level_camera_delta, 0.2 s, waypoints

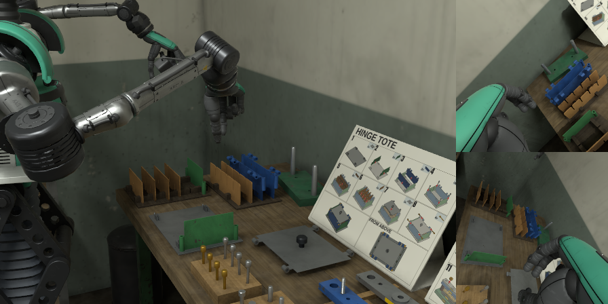R -21 310 1099, 4 99 12, 6 -12 99, 25, tips 15 27 124, 24 67 125, 6 67 126, -10 41 66, -21 39 59. L -191 291 1703, 1 100 0, -97 1 -23, 74, tips 15 -1 124, 24 -89 126, 6 -92 125, -10 -40 66, -22 -39 59. Base. Camera 664, 0 31 95, 100 0 0

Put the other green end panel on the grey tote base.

R500500500500500500499t500499500i500500500m500500500r500500499l500500500 L515550501501495499479t500487500i500511500m500512500r500500499l500500500
